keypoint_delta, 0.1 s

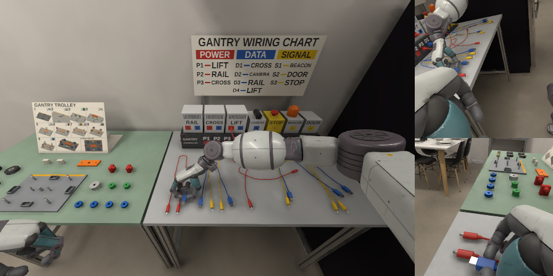R -95 594 344, -6 89 -46, -99 0 12, 1, tips 23 46 132, 27 78 134, 9 55 80. L -413 463 93, 13 97 -22, -86 0 -50, 11, tips 24 -36 133, 26 -81 135, 8 -54 93. Base. Head 0 37. Camera 607, 0 60 80, 100 0 0

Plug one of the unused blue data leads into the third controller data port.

R500514499496500500504500499t503516492i503484492m500500500 L500501500504500503496500498t500500500i500500500m500500500 B500500500 E499500
